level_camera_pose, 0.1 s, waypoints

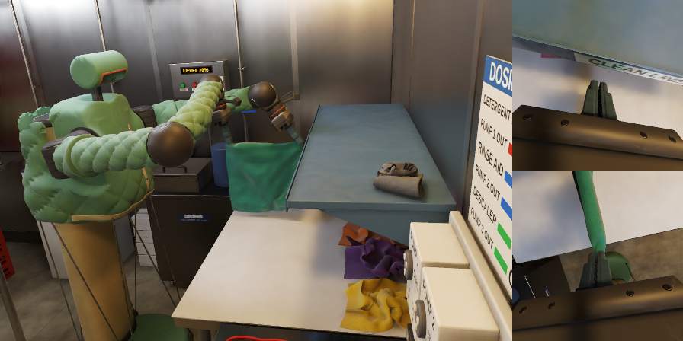R -134 422 1506, 21 98 -5, -21 -1 -98, 2. L 124 425 1446, 56 82 -12, -21 0 -98, 3. Base. Camera 1646, -3 34 94, 100 8 0
R467606627521598495479499402002 L531606612556582488479500402003 B500500500

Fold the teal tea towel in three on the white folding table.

R466606626521598495479500402000 L531606611556582489480500402006
